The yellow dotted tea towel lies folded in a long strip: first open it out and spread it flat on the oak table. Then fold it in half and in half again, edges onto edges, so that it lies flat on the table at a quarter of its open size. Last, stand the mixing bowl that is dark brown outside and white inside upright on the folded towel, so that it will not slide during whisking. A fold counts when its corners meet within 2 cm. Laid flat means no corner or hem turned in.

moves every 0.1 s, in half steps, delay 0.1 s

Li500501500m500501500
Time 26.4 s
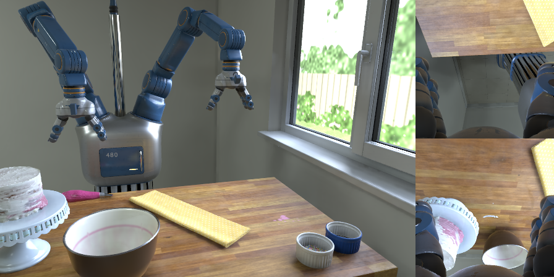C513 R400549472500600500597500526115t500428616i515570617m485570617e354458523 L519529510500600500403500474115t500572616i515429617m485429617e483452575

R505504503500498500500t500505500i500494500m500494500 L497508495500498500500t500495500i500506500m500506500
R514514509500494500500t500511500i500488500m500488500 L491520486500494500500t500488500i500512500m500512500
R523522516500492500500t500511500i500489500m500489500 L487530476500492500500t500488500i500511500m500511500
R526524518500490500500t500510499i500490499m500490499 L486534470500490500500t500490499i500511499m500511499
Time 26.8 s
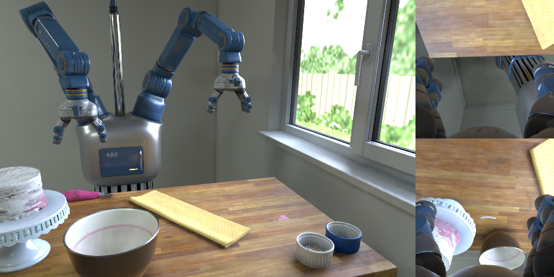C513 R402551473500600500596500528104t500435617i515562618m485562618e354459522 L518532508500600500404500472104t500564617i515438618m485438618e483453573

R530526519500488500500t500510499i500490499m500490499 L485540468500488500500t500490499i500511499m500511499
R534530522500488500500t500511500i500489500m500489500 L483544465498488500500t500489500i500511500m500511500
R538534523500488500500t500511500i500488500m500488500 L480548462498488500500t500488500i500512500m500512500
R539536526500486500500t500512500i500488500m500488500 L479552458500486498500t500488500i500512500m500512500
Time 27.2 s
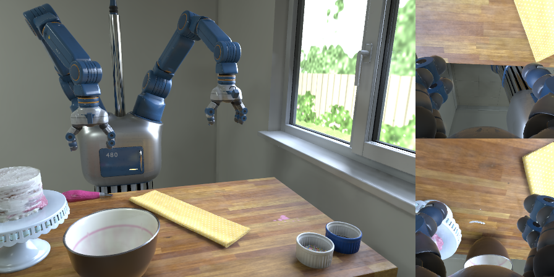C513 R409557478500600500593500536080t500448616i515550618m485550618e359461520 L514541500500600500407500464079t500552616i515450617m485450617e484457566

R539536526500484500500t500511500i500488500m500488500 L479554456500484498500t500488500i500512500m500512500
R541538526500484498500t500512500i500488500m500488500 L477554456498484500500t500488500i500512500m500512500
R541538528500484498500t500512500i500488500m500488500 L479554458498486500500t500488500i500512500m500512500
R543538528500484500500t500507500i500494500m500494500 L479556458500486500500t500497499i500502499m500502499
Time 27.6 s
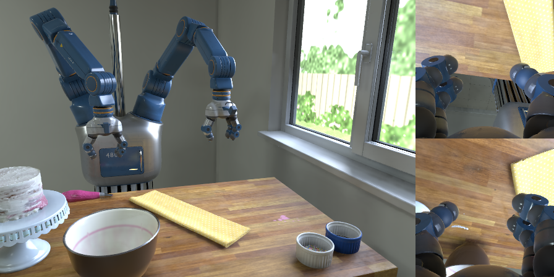C513 R418566483500600501588500547054t500461616i515537618m485537618e365464518 L510553490500600500412500453052t500538616i515464618m485464618e483464556

R543538526500486500500t500508498i500494499m500494499 L477556456500484500500t500489497i500509498m500509498
R541538526498486500500t500503500i500497500m500497500 L477556456498484500500t500495500i500505500m500505500
R541538528498484500500t500505499i500496499m500496499 L477556456499484498500t500493498i500505499m500505499
R541536528500484500500t500511496i500490497m500490497 L477554456499484498500t500486494i500512496m500512496
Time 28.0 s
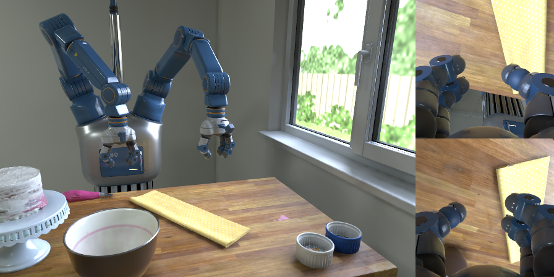C513 R427574489500600500582500557040t500468616i515531617m485531617e373469516 L505566481501600500418501443037t500530615i515471617m485471617e481473546

R541536526500484498500t500503499i500498499m500498499 L479554456498486500500t500499500i500501500m500501500
R543538526500484498500t500507497i500494498m500494498 L477556456500486500500t500495499i500505499m500505499
R541540528500486500500t500496502i500503501m500503501 L477556458500484500500t500507503i500495502m500495502
R541538528500486500500 L477556458498484500500t500506503i500496502m500496502
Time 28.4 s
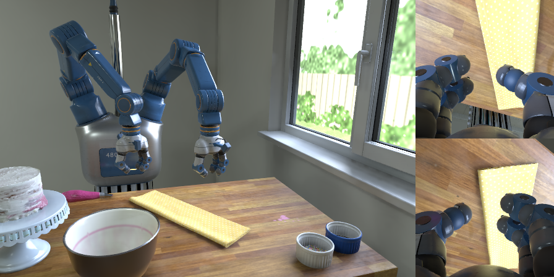C513 R436583495500600501575499566027t500475613i515525616m485525616e382475514 L500578471501600500425501434025t500524613i515476615m485476615e477485536

R535538525500486500500i500503502m500503502 L482554461498486500500
R532540522500488500500 L483552467498488500500t500503501
R525540516500490500500 L487552474498490500500
R520540513500492500500 L490550481500494498500
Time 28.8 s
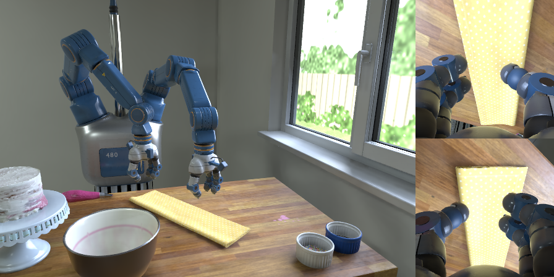C513 R444592500500600501568500573035t500471616i515528617m485528617e390482514 L496590463501600500432501426035t500530616i515472617m485472617e474500529

R512540509 L494546488500496498500
R507538506499498498500 L496540493
R503534503 L497536495
R501530504500498500500 L497530497
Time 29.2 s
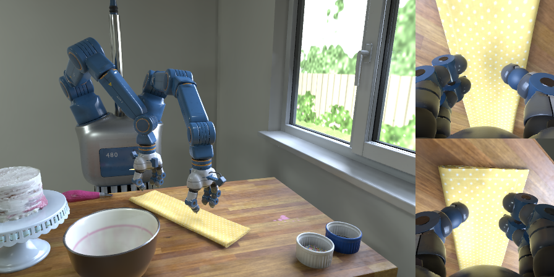C513 R446600501500600500566499575035t500470616i515528618m485528618e395488514 L495600460502600500434502425036t500530616i515472617m485472617e472512526

R501520502 L498520500
L500508500
hold
hold
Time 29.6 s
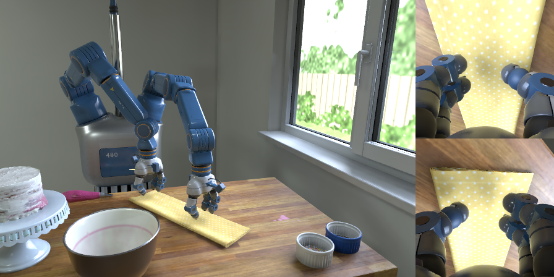C513 R447604501500600501565500576035t500470616i515528618m485528618e397491514 L495604460502600500434501425036t500530616i515472617m485472617e471516526

L500498502500498500500
hold
R500504500 L500502500
R500518500 L500516500
R498530501 L500530502
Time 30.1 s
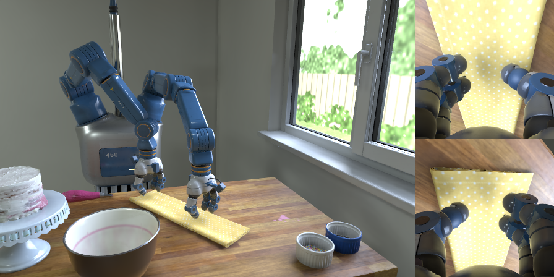C513 R447604501500600500565499576035t500470616i515528618m485528618e397492514 L495604460502600500435501424036t500530616i515472617m485472617e471517526

R498530501 L500532502
R500520500 L500522500
R500510500
L500506502
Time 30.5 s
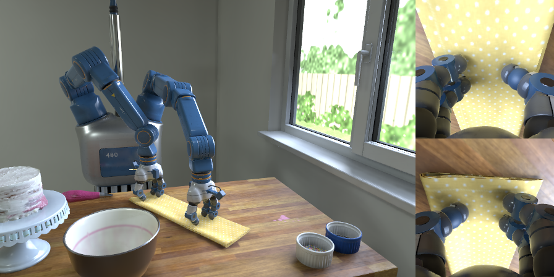C513 R447610501500600501565500576035t500471616i515528618m485528618e399496513 L495610460502600500435501424035t500530615i515472617m485472617e471523526

hold
hold
R501506496500498500500t500499501 L504506501500498500500t500501501
R500504492500494500500 L508504502500494498500
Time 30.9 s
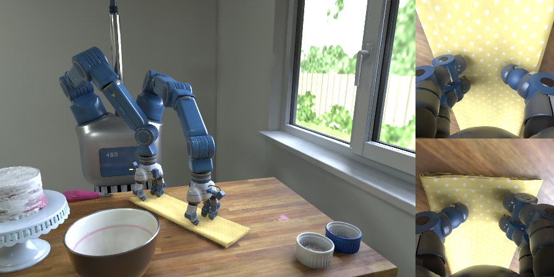C513 R447610501500600500565500576035t500470616i515528618m485528618e399496513 L495610460502600500435501424035t500530615i515472617m485472617e471523526

R499504485500490500500 L513504505499490498500
R498504481500488500500i499501500 L517504506499488498500
R497504477500486500500m500501500 L521504507501486496500m500499500
R498502473500482500500t500498501 L523502507501484496500
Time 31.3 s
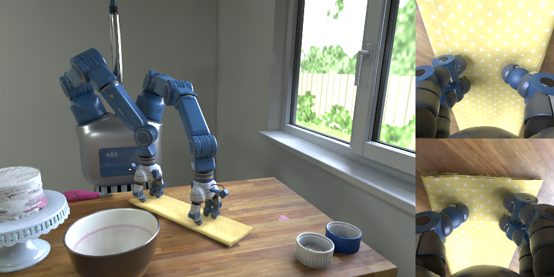C513 R446609498500600500559500580035t500471616i515529618m485528618e397497512 L497609460503600498441501419036t500530616i515472617m485472617e472521526

R499502469500480500500 L524502510500480498500
R499502467500478500500t500498500 L526502512500476498500
R498502465500474500500 L525502516502474500500
R498502463500472500500t500497500i500500499m499500499 L525502518501474502500
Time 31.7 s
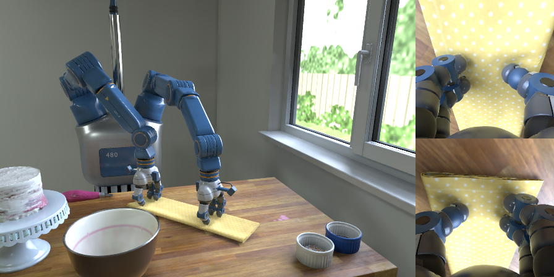C513 R446609492500600500546500589036t500471616i515529618m485529617e394500510 L502609462505600499454501411037t500531616i515472617m485471617e473521527

R496502462500474500500 L522502520501474502500
R498502465500474500500t500498501 L519502523501472502500t500499500
R496502466500472500500m500501500 L516502526501472504500
R496502466500472500500t500503499i500498500m500498500 L512502527501472504500
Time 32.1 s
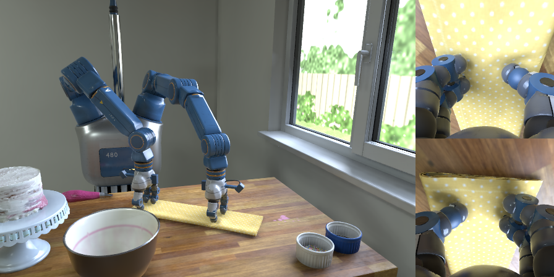C513 R446609484500600500528500596037t500470616i515529617m484529617e392505507 L507609466502600500473501404036t500530616i515472617m485471617e476520528

R496502466500472500500t500506498i500496499m501496499 L510502527501472502500
R497502469500472500500t500507498i500495499m501494499 L506502528502474500500e515474508
R497500469500472500500 L501502529500474500500t500499499e509466506
R497500470500474500500t500502500m500498500 L499502533500472500500e505464505
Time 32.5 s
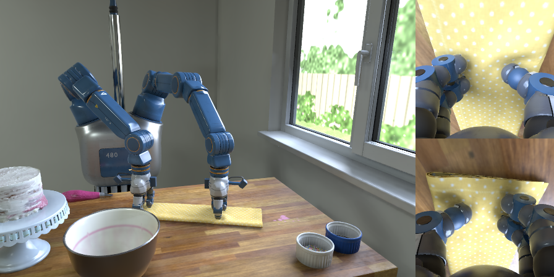C513 R445610477500600500507500600027t500476614i515526616m485525616e390509506 L508609472500600500493500400036t500530616i515472617m485471617e479514530

R495498470500476500500t500499501i500499501 L495502532502474500500
R494500474500476500500 L492502527502476500500m500501500
R497500479500478500500t500498501i500500501m500501501 L490502524502480500500
R496500481500482500500 L490502524500482500500
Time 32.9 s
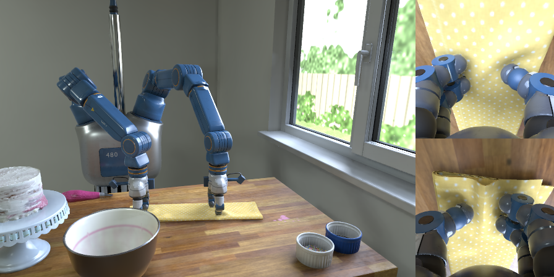C513 R444610470500600501488499599025t500476614i515524617m485524616e388514505 L507610478500600500512500401035t500529615i515472617m485472617e480507531

R495500485500484500500 L491500521500484500500t500501500e488480497
R497500487500486500500i500501500 L492500517500486500500t500501501i500499500e485486494
R498500489500490500500t500498501 L493500513502490500500m500499501e487492495
R497498493498494500500 L494498509502494500500e489494495
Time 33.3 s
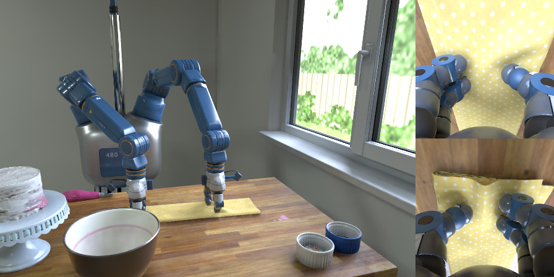C513 R443610467500600501477499597027t500475615i515525617m485525617e388516504 L506610482500600500523500403036t500530616i515472617m485472617e478502531

R500486500496496499500 L493488504501496502500m500499500e488488497
R501472506492498498500 L491476502499498504500e488482497
R502464511486500497500 L486472499499500506500e484478498
R502466517481502495500t500496500i500503500m500503500 L482474500500500508500
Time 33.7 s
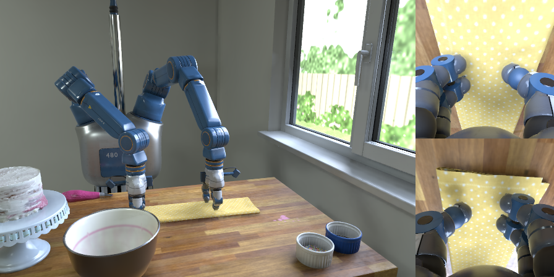C513 R443606467501600496474504597029t500474615i515525617m485525617e387513504 L504606482498600500526501403037t500531616i515471617m485471617e475499530

R503474521477502495500 L478480499502500511500
R504480526475500494500 L475488500501500513500
R504482528471500493500 L472492498501500515500
R503484530467500490500e541432543 L468490497500500516500
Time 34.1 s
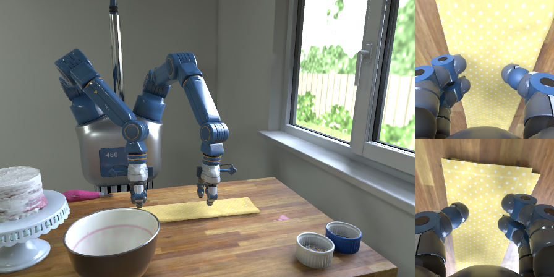C513 R444601472505597478476522594034t500470615i515528617m485527617e387498507 L499603482490599501525504403037t500530616i515471617m485471617e475496530

R503486531465500490500e557440554 L466492498500500516500
R503488531465502492500 L465494500502500517500
R503494531467502492500 L463498500502500519500
R505502532467502492500 L462504497502498519500
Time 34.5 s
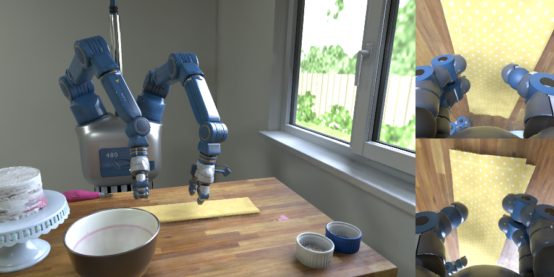C513 R445598479511588454478547585035t500470615i515528617m485528617e399485518 L491601482477597502525508403037t500530616i515471617m485471617e476497531

R506506528467502490500 L462506497502498519500
R505508524469500491500 L464506498500500516500
R505506522473500492500 L469506499501500515500
R505506522477502493500 L474506498501500513500
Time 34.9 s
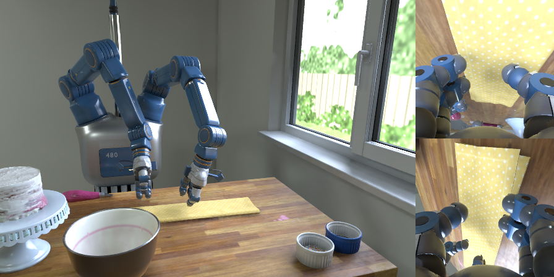C513 R445600484516574435482567572035t500470615i515528617m485528617e406487522 L483603481465594503524512404037t500530616i515471617m485471617e478499531

R504506519481502495500 L478504499499500512500
R501504513484500496500 L482502500500500508500
R500502508 L489502502501500504500
hold
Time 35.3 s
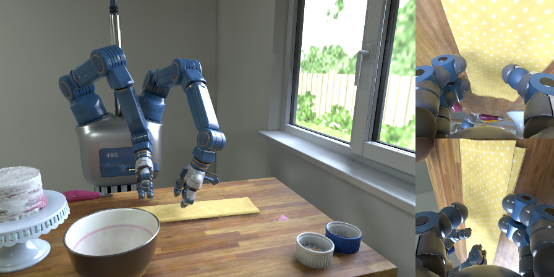C513 R446601488518565426485576563035t500470615i515528617m485528617e410492524 L479604481458591503523514404037t500530616i515471617m485471617e479502531

R500500500
hold
L502502500
L501512502
L501524506
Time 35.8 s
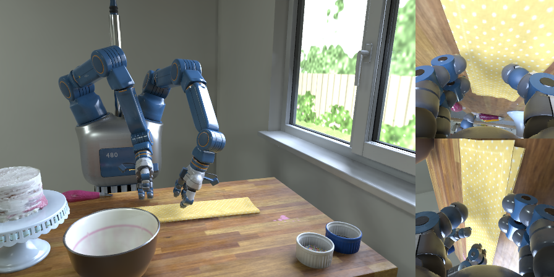C513 R446601488518565426485576563035t500470615i515528617m485528617e411493524 L479604481458591503523514404037t500530616i515471617m485471617e479503531

L499526506500502500500
L499518504
L500510502
hold
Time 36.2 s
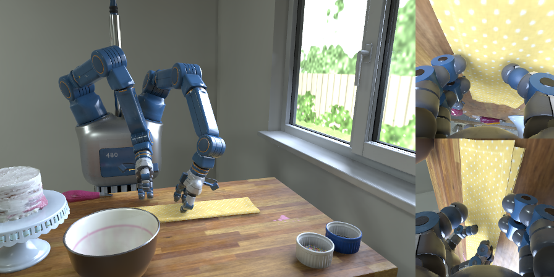C513 R446601488518565426485576563035t500470615i515528617m485528617e411493524 L479609481458591504522514404036t500530616i515471617m485471617e479506531

hold
L500504500t500497500i500503500m500503500
L500504498504500501500t500495500i500505500m500505500
L500504498506500501500
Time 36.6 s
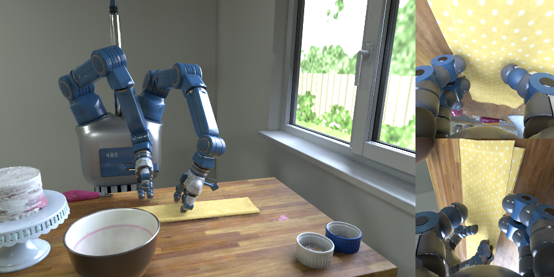C513 R446601488518565426485576563035t500470615i515528617m485528617e411493524 L479609481458591503522514403035t500529616i515471617m485472617e479506531

L500504498508500502500t500496500i500505500m500505500
L500504498508500502500t500496500i500505500m500505500
L500504498506500501500t500499500i500501500m500501500
L500504500504500501500t500497499i500503499m500503499
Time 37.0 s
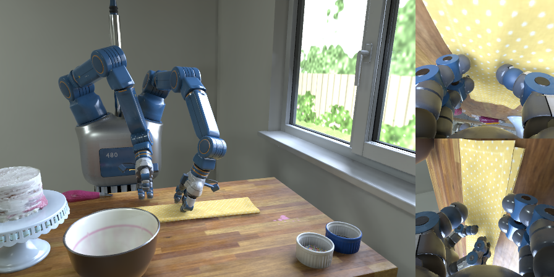C513 R446601488518565426485576563035t500470615i515528617m485528617e411493524 L479609480457590507522518404024t500523615i515476618m485477618e478510530

Lt500496499i500504498m500504498
hold
hold
hold
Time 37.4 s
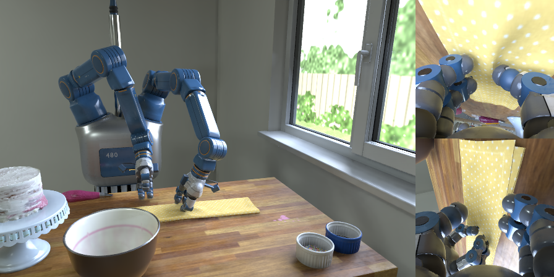C513 R446601488518565426485576563035t500470615i515528617m485528617e411493524 L479609480456590508522519404017t500519614i515480616m485480616e478511530

Li500502500m500501500
hold
Lm500501500
Lt500499500
Lm500501500
Lt500502500i500499500m500499500
Lt500507502i500494501m500494501
Lt500511502i500491501m500490501
Lt500511502i500491501
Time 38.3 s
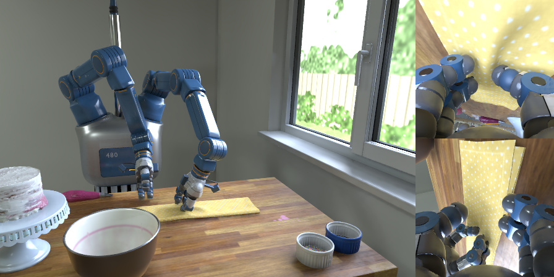C513 R446601488518565426485576563035t500470615i515528617m485528617e411493524 L479609480456590508522519404018t500520614i515479617m485479616e478511529

Lt500511502m500494501
Lt500510502i500497500
Lt500510502
Lt500509502
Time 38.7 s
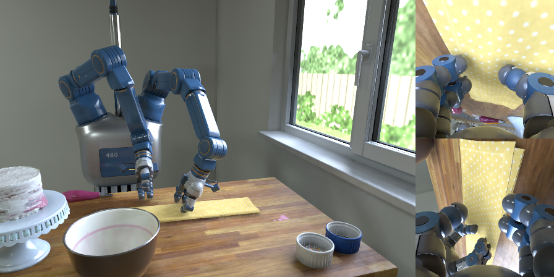C513 R446601488518565426485576563035t500470615i515528617m485528617e411493524 L479609480456590508522519404032t500527615i515472617m485473617e478511530

L500504502t500508502
hold
Lt500507502
L500504502
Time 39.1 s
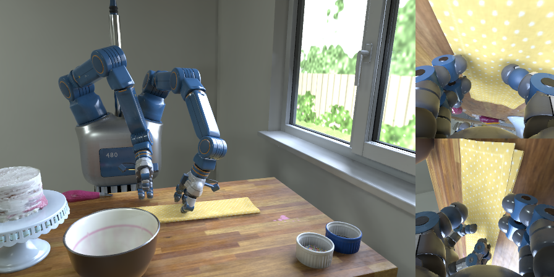C513 R446601488518565426485576563035t500470615i515528617m485528617e411493524 L479609480456590508522519404035t500530615i515472617m485472617e478510530

L507492504503502497500
L516480504502504492500t500505502
L527474506501504488500
L539472509502506482500t500497500
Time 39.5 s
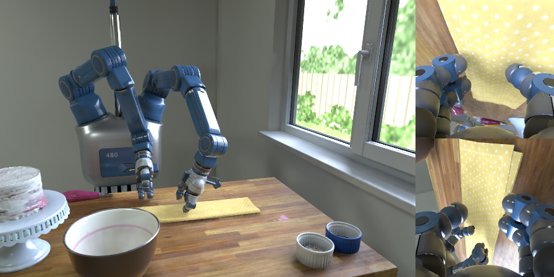C513 R446601488518565426485576563035t500470615i515528617m485528617e411493524 L482606480460591509521519404040t500535617i515472617m485472617e478508530

L550478514503508478500t500495499
L558484514502510474500t500495499
L566490515503512470500
L572490517503512468500
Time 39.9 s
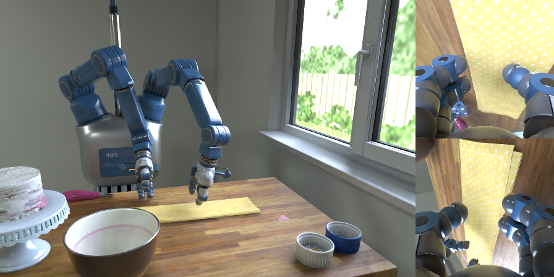C513 R446601488518565426485576563035t500470615i515528617m485528617e411493524 L493602483477597513518517403036t500531616i515472617m485472617e476502530

L574492517502512466500
L576496520502514466500
L576502520504514466500
L576506520504512464500
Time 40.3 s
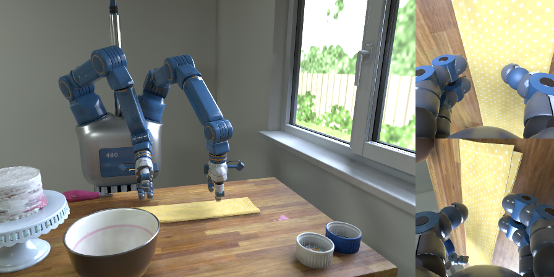C513 R446601488518565426485576563035t500470615i515528617m485528617e411493524 L510601487503599515512515402035t500530616i515472617m485472617e473499529

L570508516502512466500
L566508515501512469500
L558508516502510474500
L551506512502508476500
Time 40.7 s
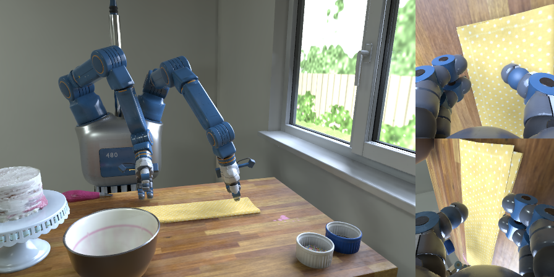C513 R446601488518565426485576563035t500470615i515528617m485528617e411493524 L525602491528595516507514401035t500530616i515472617m485472617e470502527

L541506510501508480500
L533504510502506484500
L519502506
L506500501499502496500
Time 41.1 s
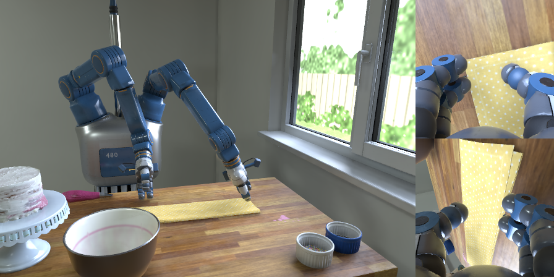C513 R446601488518565426485576563035t500470615i515528617m485528617e411493524 L533604493541590515504515401035t500530616i515472617m485472617e468505526

hold
L498500501500500500500
hold
hold
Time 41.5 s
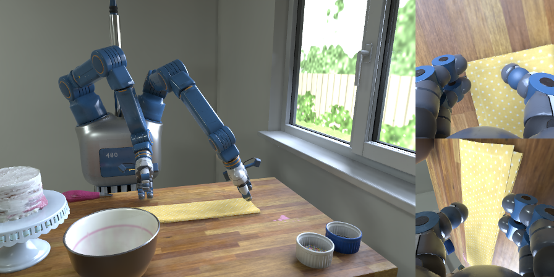C513 R446601488518565426485576563035t500470615i515528617m485528617e411493524 L533604493542590515504515401035t500530616i515472617m485472617e468505526

L500512500
L500524498
L500526498
L500520498
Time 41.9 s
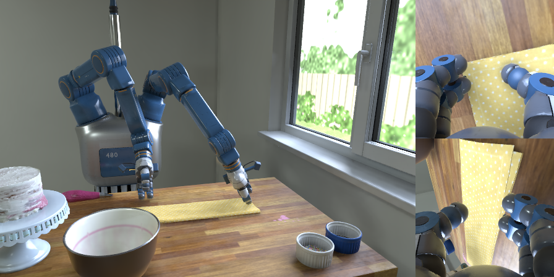C513 R446601488518565426485576563035t500470615i515528617m485528617e411493524 L533607492542590515504515401035t500530616i515472617m485472617e468508525

L500512500500498500500
hold
hold
L500504500502500500500t500498500i500502500m500502500
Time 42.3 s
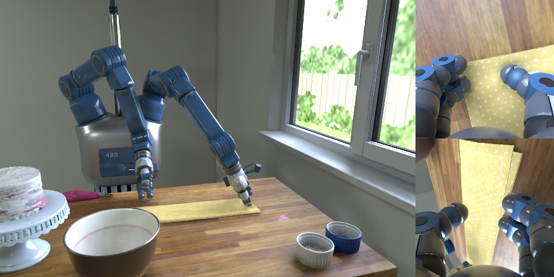C513 R446601488518565426485576563035t500470615i515528617m485528617e411493524 L534609492542590515505514401034t500529616i515472617m485472617e468510525

L500504498504500501500t500496500i500504500m500505500
L500504498506500501500t500496500i500504500
L500504498508500500500t500496500i500504500m500505500
L500504498508500500500t500496501i500505500m500505500
